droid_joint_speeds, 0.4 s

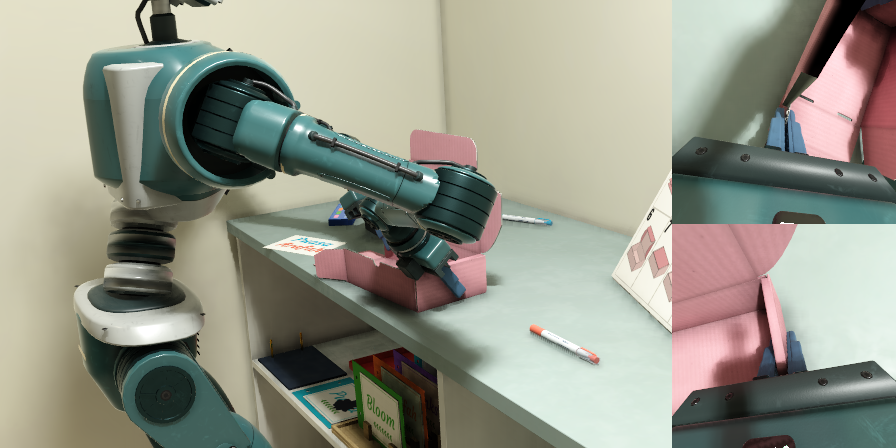R joints 63 40 -98 121 20 -75 88, 438 -108 824, 61 6 -79, 10 -100 0, 10. L joints 81 55 -108 103 97 -37 -30, 461 158 839, 17 -52 -83, -94 -34 2, 2. Torso joints 394. Base. Camera -323 -1408 1338, 38 89 -25, 91 -41 -8

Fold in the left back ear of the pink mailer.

[-0.02, 0.00, -0.01, -0.03, -0.02, 0.03, 0.00, 0.92, 0.00, 0.00, 0.00, 0.00, 0.00, 0.00, 0.00, 1.00, -0.001, 0.000, 0.000, 0.000]
